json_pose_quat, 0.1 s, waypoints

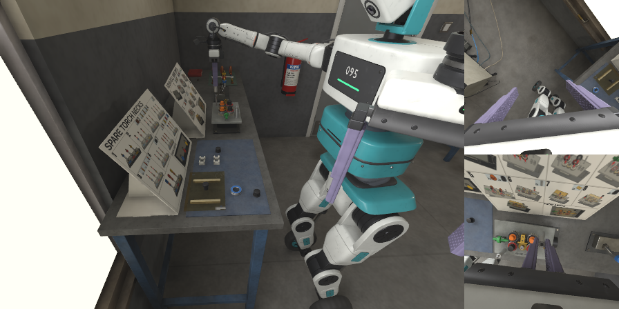R 474 -590 199, 0 1 -100, -8 -100 -1, 17. L 306 378 323, 0 0 -100, 76 -65 0, 128. Base. Camera 532 523 542, -11 -80 -59, -99 13 1
{"right": {"position": [0.474, -0.590, 0.199], "rotation": [0.003, -0.999, 0.039, 0.000], "gripper": 0.017}, "left": {"position": [0.306, 0.378, 0.323], "rotation": [0.000, -0.909, -0.417, -0.001], "gripper": 0.128}, "base": [0.000, 0.000, 0.000]}

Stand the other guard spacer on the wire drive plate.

{"right": {"position": [0.473, -0.598, 0.185], "rotation": [0.001, -0.999, 0.039, -0.001], "gripper": 0.012}, "left": {"position": [0.306, 0.377, 0.323], "rotation": [0.001, -0.909, -0.417, -0.001]}}
